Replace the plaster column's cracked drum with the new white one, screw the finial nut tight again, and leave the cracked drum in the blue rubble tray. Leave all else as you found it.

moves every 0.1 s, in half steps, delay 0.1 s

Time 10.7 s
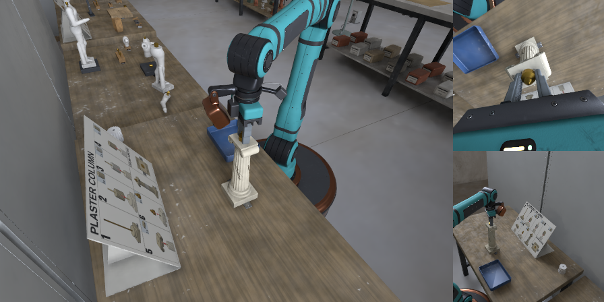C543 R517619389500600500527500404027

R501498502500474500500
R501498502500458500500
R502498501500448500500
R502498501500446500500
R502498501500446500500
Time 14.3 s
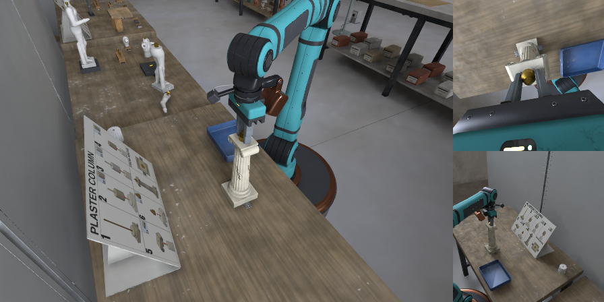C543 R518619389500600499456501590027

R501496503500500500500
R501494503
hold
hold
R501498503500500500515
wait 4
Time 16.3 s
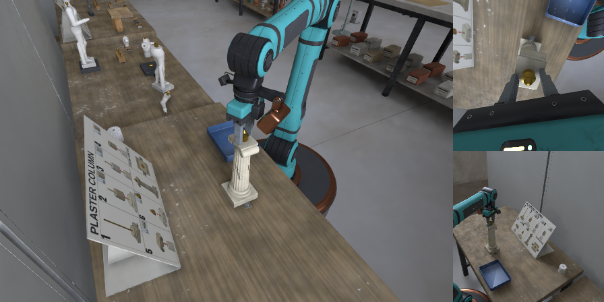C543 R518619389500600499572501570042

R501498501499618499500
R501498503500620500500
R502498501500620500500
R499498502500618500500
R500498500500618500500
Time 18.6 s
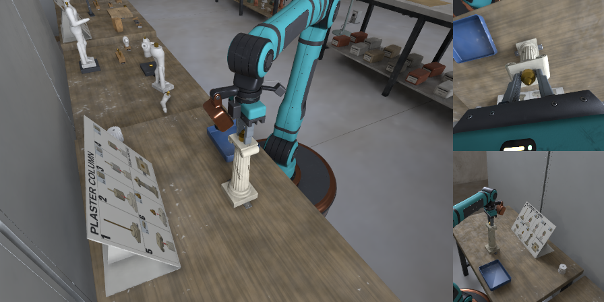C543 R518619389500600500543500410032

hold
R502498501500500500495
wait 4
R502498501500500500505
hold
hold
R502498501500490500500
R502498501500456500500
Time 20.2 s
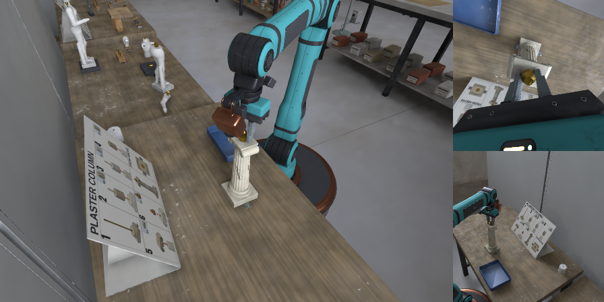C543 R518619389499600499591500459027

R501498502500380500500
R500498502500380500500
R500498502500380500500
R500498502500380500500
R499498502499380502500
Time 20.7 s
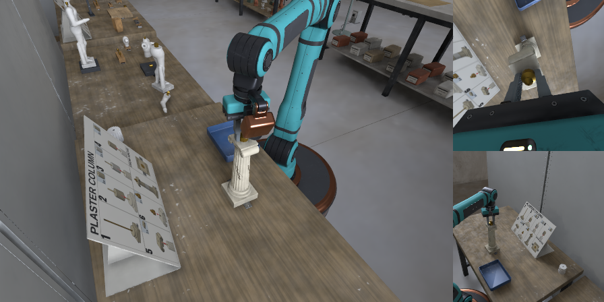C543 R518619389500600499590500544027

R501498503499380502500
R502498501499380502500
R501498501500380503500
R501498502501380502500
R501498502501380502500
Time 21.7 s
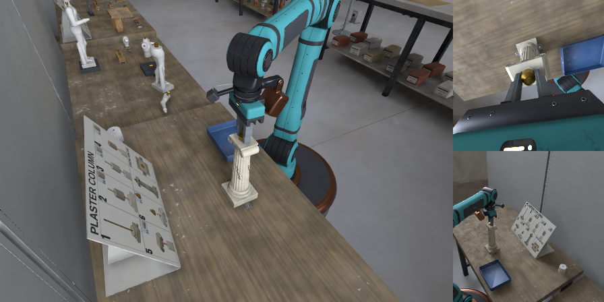C543 R518619389501600499457501591027

R501498503500498500500
hold
hold
R501496503
R501494503
hold
hold
R501498503500500500515
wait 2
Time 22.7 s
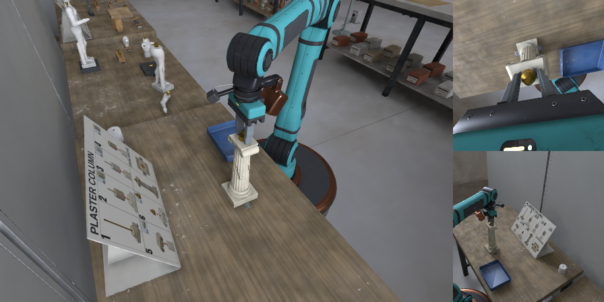C543 R518619389501600499457501590042

hold
hold
R502498501500508500500
R502498501500542500500
R502498501500578500500
R502498501500606500500
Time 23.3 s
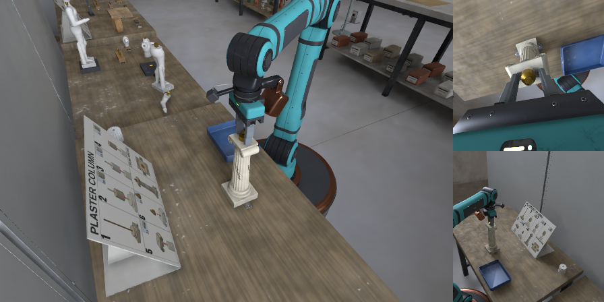C543 R518619389501600500474501597042

R502498501500616500500
R500498502498620500500
R500498502498620500500
R500498502498620500500
R501498502499618498500
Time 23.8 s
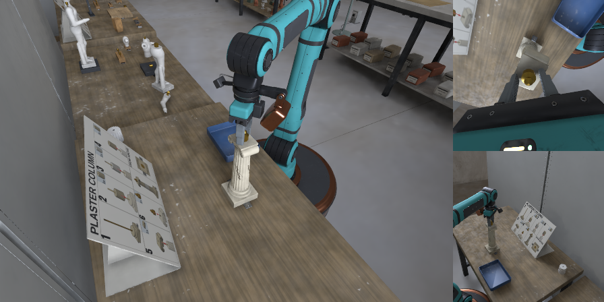C543 R517619389500600499556501583042

R501498502499618498500
R501498501499618499500
R502498501500618500500
R502498501500618500500
R502498501500618500500
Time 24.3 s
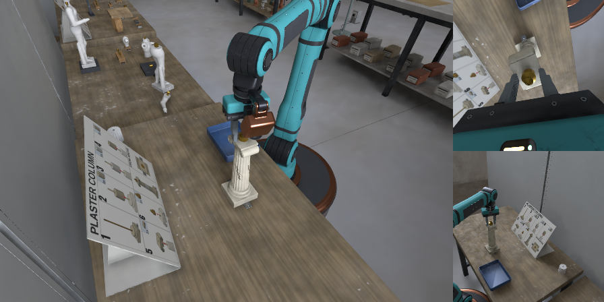C543 R517619389500600499599500512042

R502498502500618500500
R502498502500620500500
R502498501500620500500
R501498502500620500500
R501498502500614500500
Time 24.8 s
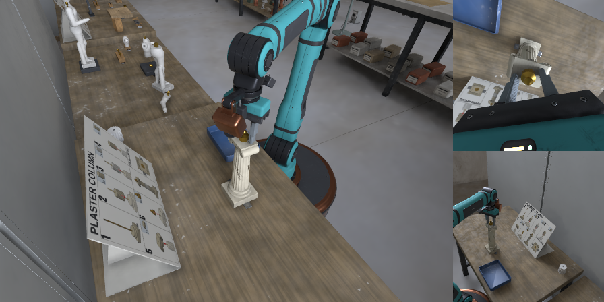C543 R518619389499600499573500432042

R500498503500584500500
hold
hold
hold
R504498502
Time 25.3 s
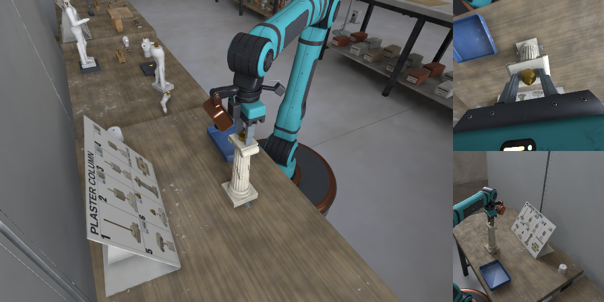C543 R517619389499600500543500410042

hold
hold
hold
R499498502500500500495
hold
R502498501500500500495
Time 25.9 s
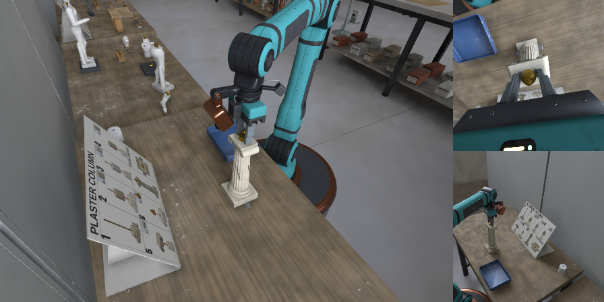C543 R518619389499600500544500410037

R502498501
R502498501500500500495
hold
R501498503500500500495
hold
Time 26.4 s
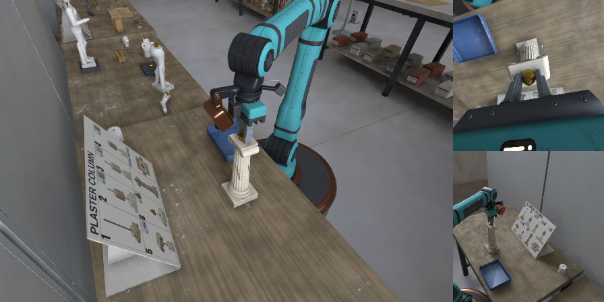C543 R518619389500600500544500410027

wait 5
R502498501500484500500
R501498503500446500500
R502498501499410502500
R500498500499388502500
R500498500499382502500
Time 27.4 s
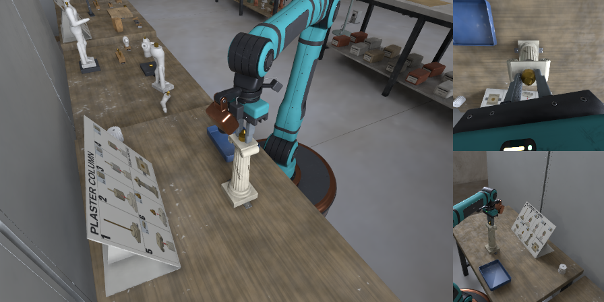C543 R518619389499600500576500435027

R500498500500380500500
R501498502500380500500
R501498502500380500500
R500498502500380500500
R500498502500380500500
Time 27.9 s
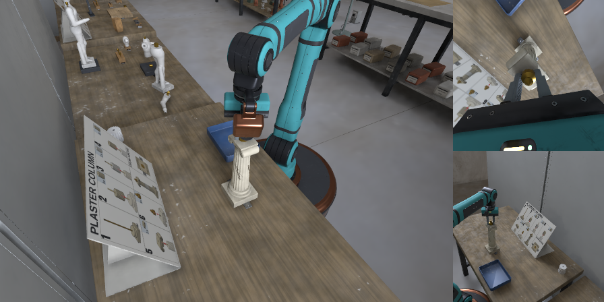C543 R518619389500600499599500516027

R500498502500380500500
R499498502500380500500
R502498501499380502500
R502498501499380502500
R501498502498380501500
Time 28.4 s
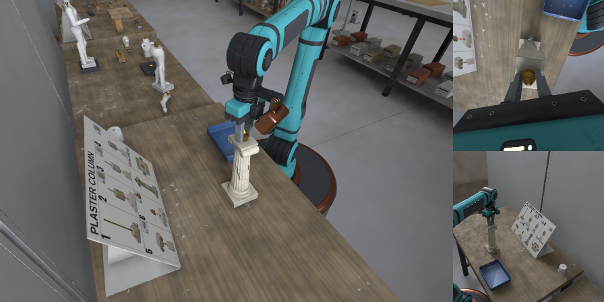C543 R517619389500600499551501586027

R501498502500380500500
R501498502501380502500
R500498502500380502500
R500498502500398502500
R500498502500434500500
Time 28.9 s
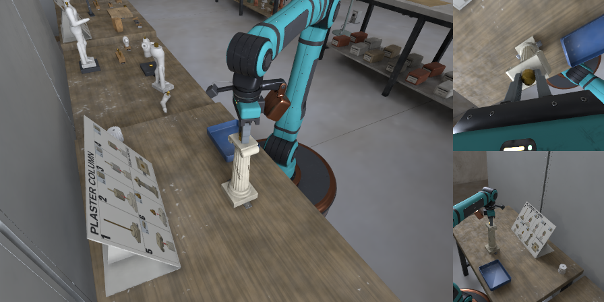C543 R517619389501600499469501595027

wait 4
R501496503500500500500
hold
hold
R501494503
hold
hold
R501498503
hold
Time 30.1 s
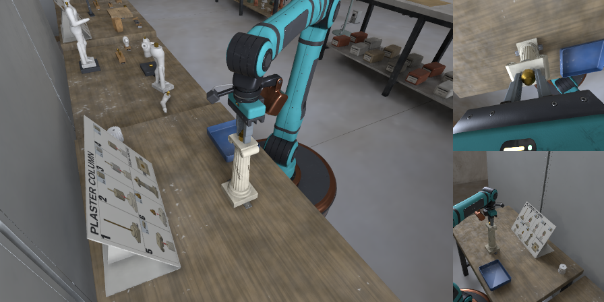C543 R517619389501600500456501590027

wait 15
R501498503500500500515
hold
hold
hold
hold
R502498501500518500500
R502498501500554500500
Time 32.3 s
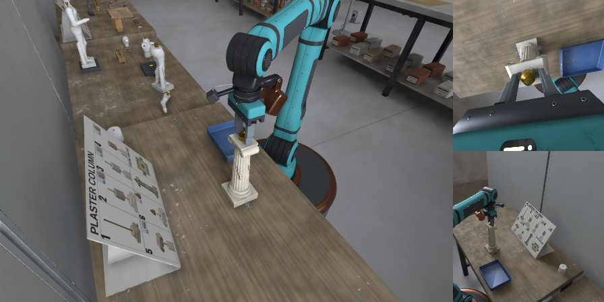C543 R517619389501600500457501590042

R502498501500588500500
R502498501500610500500
R502498500500616500500
R502498500498618500500
R500498502498618500500
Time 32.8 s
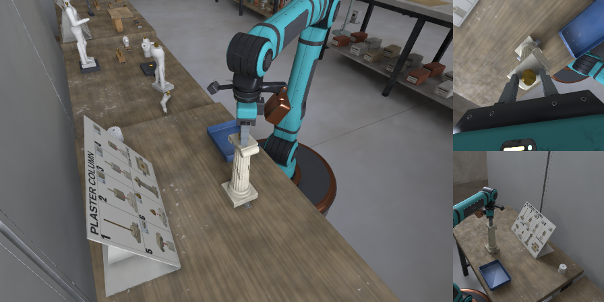C543 R518619389501600500521500598042

R501498502498620501500
R501498502499620498500
R501498502499620498500
R501498501499618499500
R501498503500618500500
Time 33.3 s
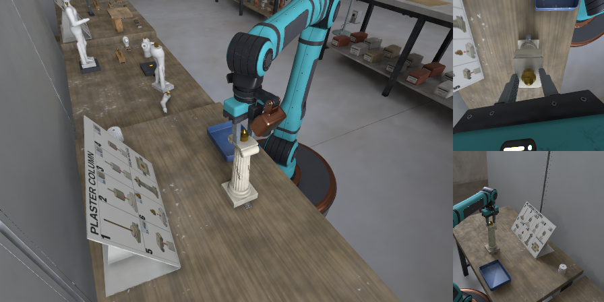C543 R517619389500600499588500547042

R501498503500618500500
R501498502500618500500
R502498502500618500500
R502498502500618500500
R502498501500620500500
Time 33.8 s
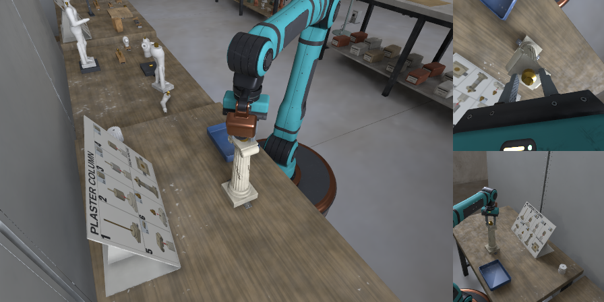C543 R517619389500600499593500464042

R503498501500620500500
R501498502500608500500
R500498500500572500500
R500498500500536500500
hold
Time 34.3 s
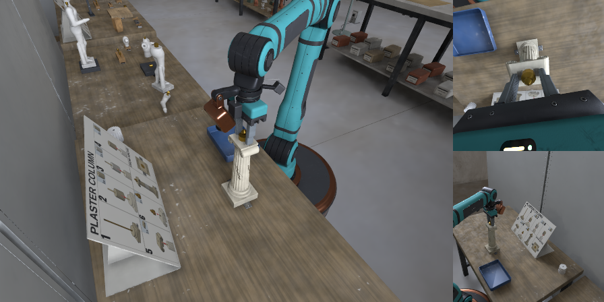C543 R517619389499600500545500411042

R501498503
hold
hold
hold
R502498501500500500495
hold
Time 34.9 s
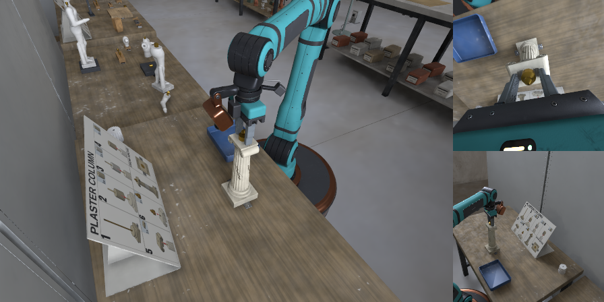C543 R517619389499600500543500410037

R502498501500500500495
hold
R501498503500500500495
hold
R501498503500500500495
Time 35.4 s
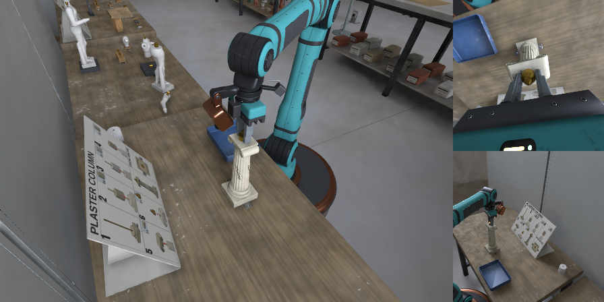C543 R517619389499600500543500410028

hold
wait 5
R502498501500488500500
R502498501500454500500
R502496501499416502500
R502496501499392502500
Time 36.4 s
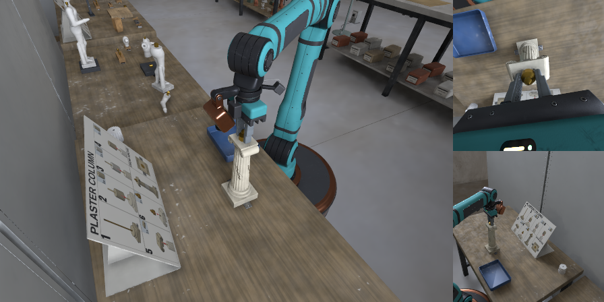C543 R517619389499600500561500421027

R502496501499382502500
R501496501500380500500
R501496502500380500500
R503496501500380500500
R502496502500380500500
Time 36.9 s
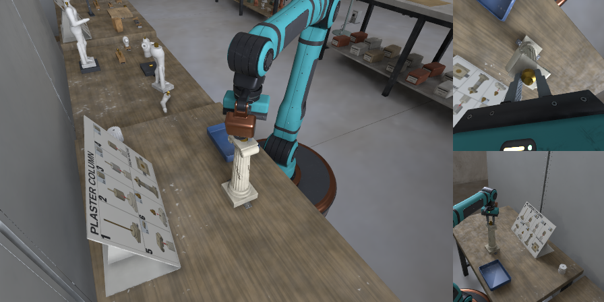C543 R518619389500600499600500495027

R502496502500380500500
R502496502500380500500
R501496503499380502500
R501496503499380502500
R500496503499380502500
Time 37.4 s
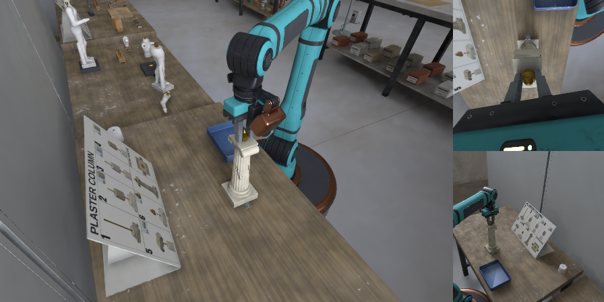C543 R518619389500600499568501573027

R501496501500380500500
R501496502501380502500
R501496502501380502500
R500496502500380502500
R500496502500390500500
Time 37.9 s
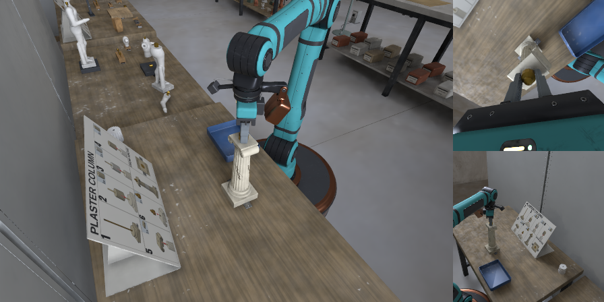C543 R518619389501600499488501599027

R502496502500426500500
hold
hold
R501498503500498500500
hold
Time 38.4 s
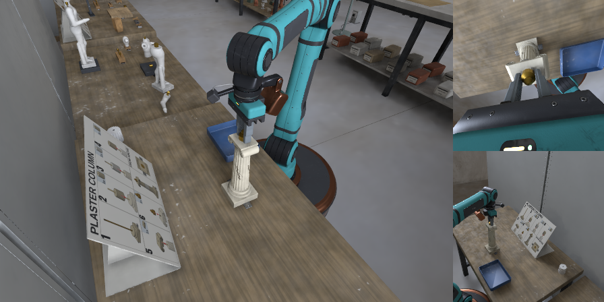C543 R518619389501600500457501590027

hold
R501496503
R502494501
hold
hold
R501498503500500500515
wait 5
R502498501500508500500
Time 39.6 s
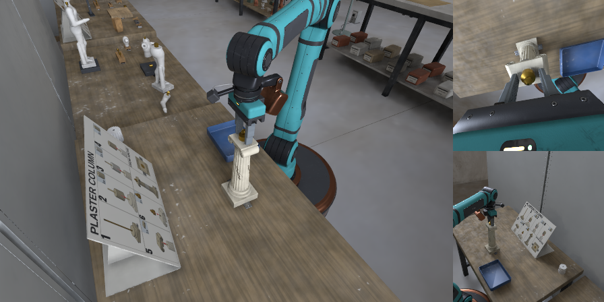C543 R518619389501600500457501590042

R502498501500542500500
R502498501500578500500
R502498501500606500500
R500498500500616500500
R500498502500620500500
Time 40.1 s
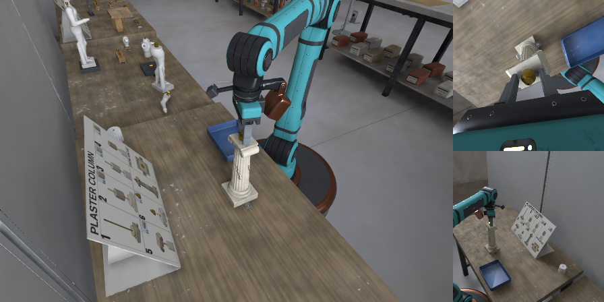C543 R518619389501600500499500600042

R500498502498620500500
R500498502498620500500
R501498502497618499500
R501498502499618498500
R501498501499618499500
